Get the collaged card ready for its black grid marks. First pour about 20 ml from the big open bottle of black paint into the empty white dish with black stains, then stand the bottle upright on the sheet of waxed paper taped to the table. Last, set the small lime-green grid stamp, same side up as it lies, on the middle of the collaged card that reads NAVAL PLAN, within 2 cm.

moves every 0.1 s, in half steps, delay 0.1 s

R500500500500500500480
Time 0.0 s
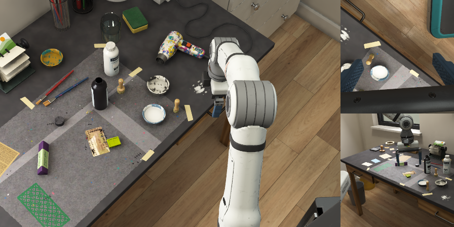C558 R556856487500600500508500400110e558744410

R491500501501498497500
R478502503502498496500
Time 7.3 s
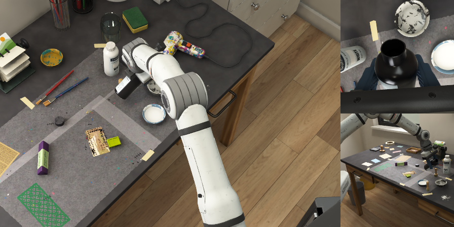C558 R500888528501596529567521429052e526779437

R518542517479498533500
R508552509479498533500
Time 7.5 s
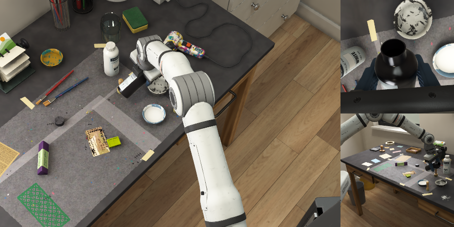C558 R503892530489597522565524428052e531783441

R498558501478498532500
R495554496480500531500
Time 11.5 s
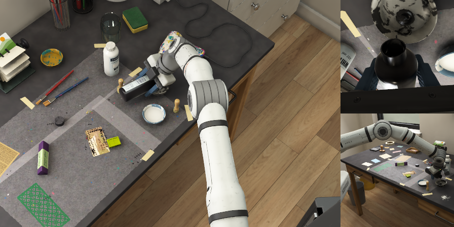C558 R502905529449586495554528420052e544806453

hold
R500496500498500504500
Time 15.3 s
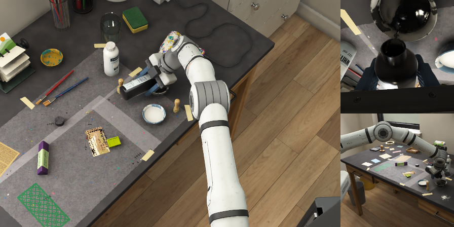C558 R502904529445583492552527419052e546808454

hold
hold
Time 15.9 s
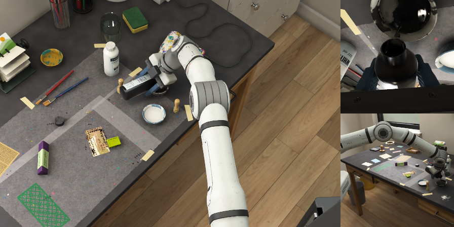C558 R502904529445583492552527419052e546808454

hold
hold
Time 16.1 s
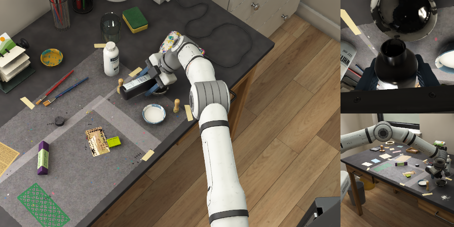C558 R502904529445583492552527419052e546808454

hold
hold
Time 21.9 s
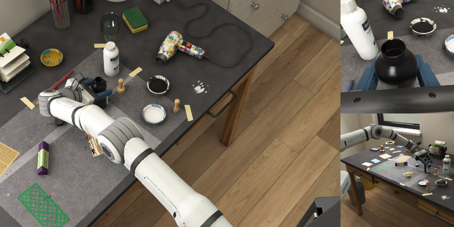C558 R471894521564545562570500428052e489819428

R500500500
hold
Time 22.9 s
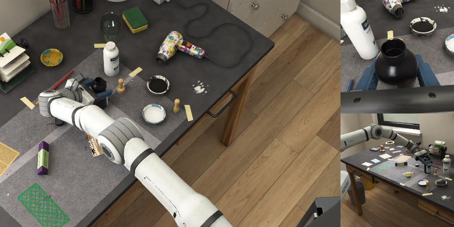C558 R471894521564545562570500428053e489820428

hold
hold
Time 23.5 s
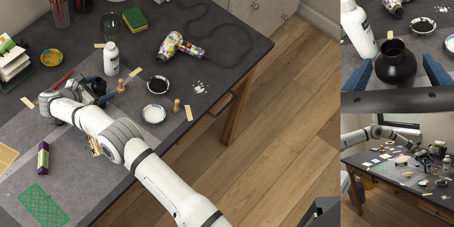C558 R470894521564546562570500428080e489820428

R464476464489500512500
R451468449485500517500
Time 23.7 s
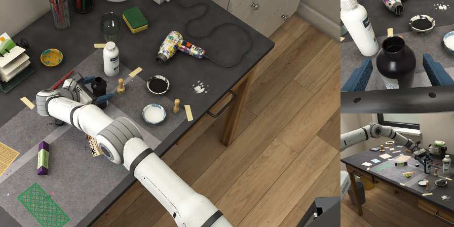C558 R468893518563549561570500428080e489818427

R448466441480502521500
R461474439478504525500
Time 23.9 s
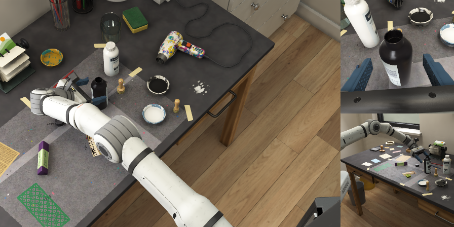C558 R463889513559556558570501428080e488812424

R489492447478508529500
R515508454478512532500
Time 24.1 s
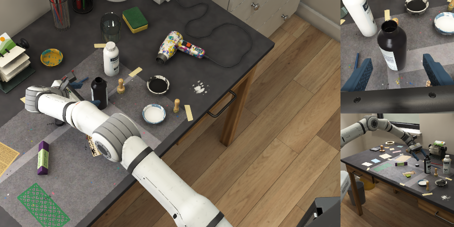C558 R459887507555565552568501427080e487805422

R533520459478514532500
R536522461478514532500
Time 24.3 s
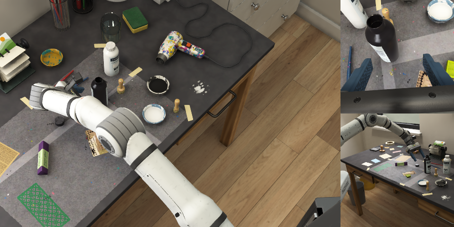C558 R461888502549575545565503424080e490798421

R535522459480514531500
R534520460478514529494
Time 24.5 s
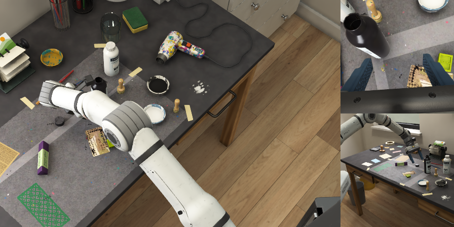C558 R465891498542583537561504421080e494791422

R534518460477514530500
R534518460478514532500
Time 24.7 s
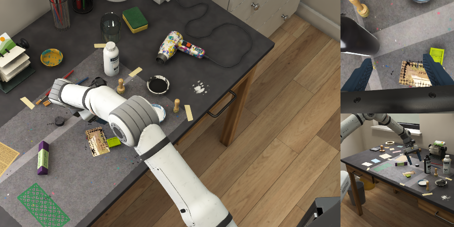C558 R468893494535589529556504418079e497786422

R534518460478516532494
R532518462480514531500
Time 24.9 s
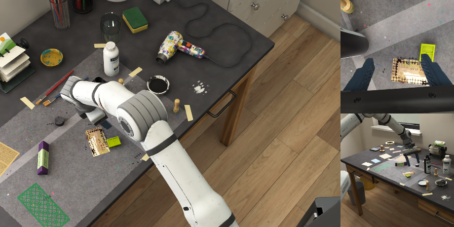C558 R472895490526594520552504415069e502781423

R532518462480514531494
R530520463480514531500
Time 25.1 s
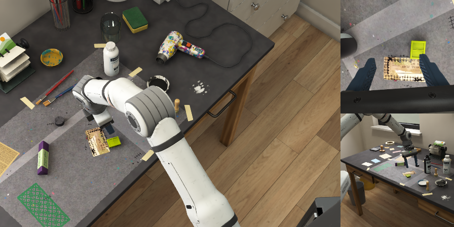C558 R475897486516598512547503412064e506777424

R526536468483512526494
R520550477486508519500
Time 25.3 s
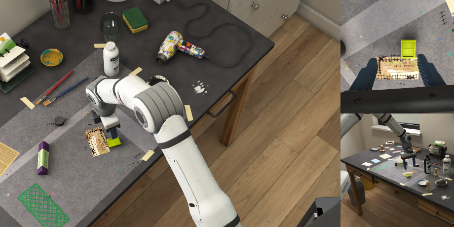C558 R478899482506600505542502409058e511775425

R510550486492504510497
R503534498
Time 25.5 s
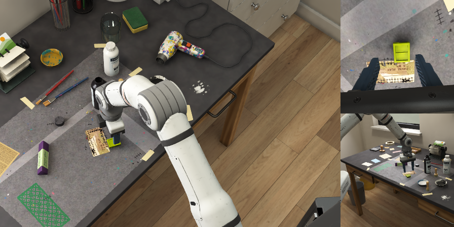C558 R480905480501600501540500408053e513775427

R500518500
R500506500
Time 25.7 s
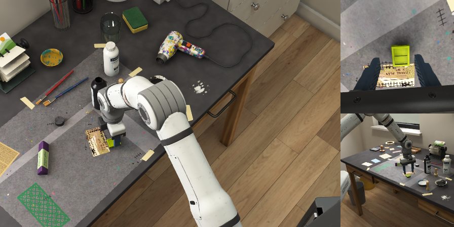C558 R480908480500600500540500408053e513777429

hold
hold
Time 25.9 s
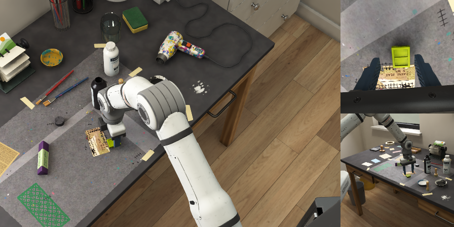C558 R480908480500600500540500408053e513778429

hold
R502502499498502501495
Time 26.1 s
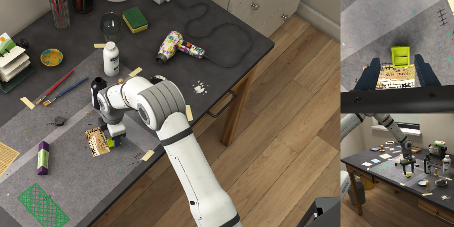C558 R480908480500600500540500408053e513778429

R502510496498506501500
R504520492500508500500
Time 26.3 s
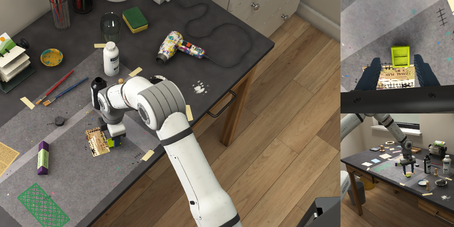C558 R480908480500600500539500408048e513778429

R503526493500508500500
R502526496
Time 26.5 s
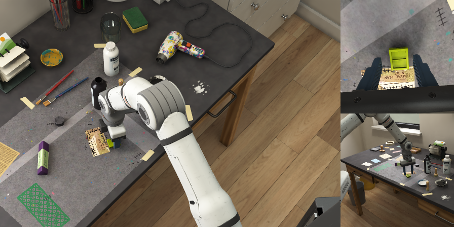C558 R481911479500600500536500407048e513779430

R500518500
hold
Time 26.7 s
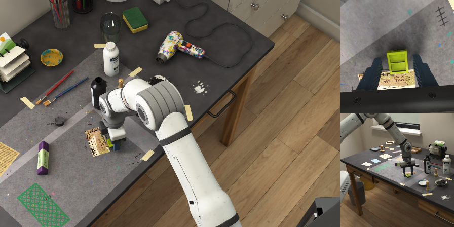C558 R481913479500600500534500406048e512781431

R500500500
R502498499502500499496
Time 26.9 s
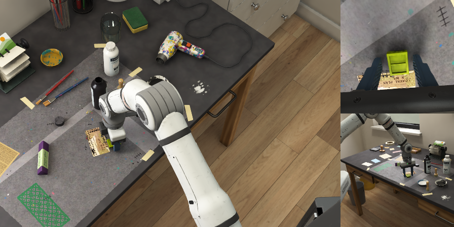C558 R481914479500600500535500406048e512781431

hold
R500500500500500500496
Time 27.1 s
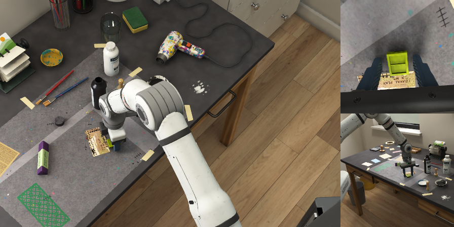C558 R481914479500600500535500406048e512781431

R500500500500500500496
hold
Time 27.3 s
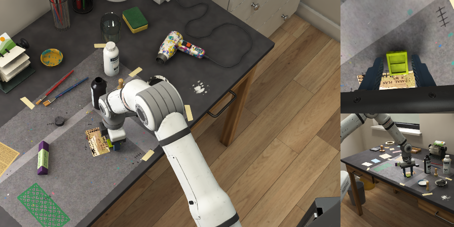C558 R481914479500600500535500406044e512781431

R500498500500500500496
R500500500500500500496
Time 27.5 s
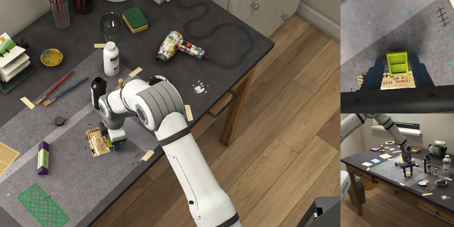C558 R481914479500600500535500406040e512781431

hold
R500500500500500500496
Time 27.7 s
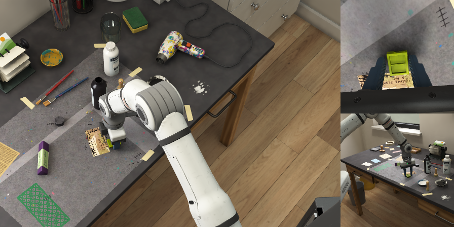C558 R481914479500600500535500406037e512781431

hold
R500500500500500500496
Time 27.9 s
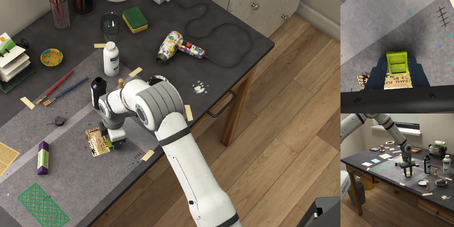C558 R481914479500600500535500406033e512781431

hold
R500500500500500500496
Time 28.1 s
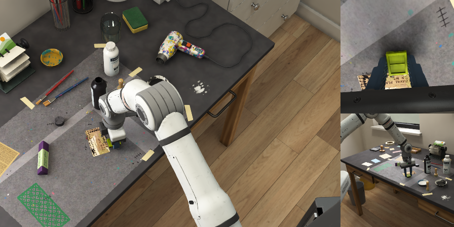C558 R481914479500600500535500406031e512781431

hold
R500500500500500500496
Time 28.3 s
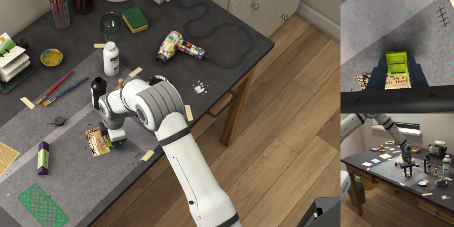C558 R481914479500600500535500406030e512781431

R500500500500500500505
hold
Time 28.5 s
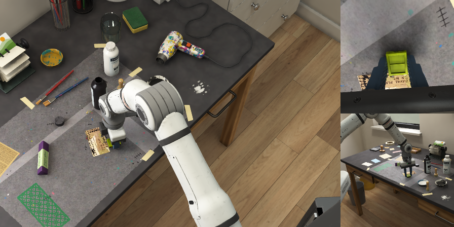C558 R481914479500600500535500406030e512781431

hold
R500490500
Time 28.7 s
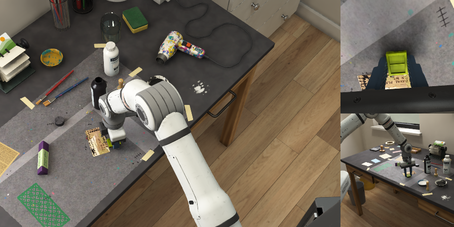C558 R481914479500600500535500406030e512781431

R497480499
R484468501
